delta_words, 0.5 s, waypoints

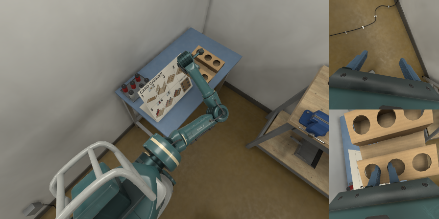R 146 765 620, 29 86 42, 76 6 -65, 22. L -550 1308 -195, -34 94 0, -14 -5 99, 90. Base. Camera 1975, -1 90 43, 100 2 0

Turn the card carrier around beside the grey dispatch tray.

R left 1 down 1 away 1 tipaway 0 close 10 L right 0 tipaway 0 B653500500
